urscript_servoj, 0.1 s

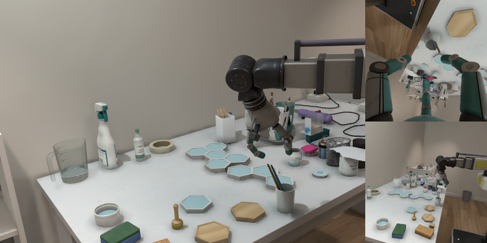R joints -34 55 55 -21 -106 30, 497 198 220, -4 -44 -90, 100 0 -4, 70, tips 0 -43 147, 37 21 146, -37 22 146. Torso joints 721. Camera -177 921 615, 81 -51 -30, -55 -83 -8
servoj([-0.5900, 0.055, 0.055, -0.3654, -1.8488, 0.5270])
rq_move(130)
set_thumb([0.000, -0.043, 0.147])
set_index([0.037, 0.021, 0.146])
set_middle([-0.037, 0.022, 0.146])
set_torso([0.721])

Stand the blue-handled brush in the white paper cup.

servoj([-0.5896, 0.054, 0.054, -0.3642, -1.8476, 0.5271])
rq_move(129)
set_index([0.037, 0.022, 0.147])
set_torso([0.698])
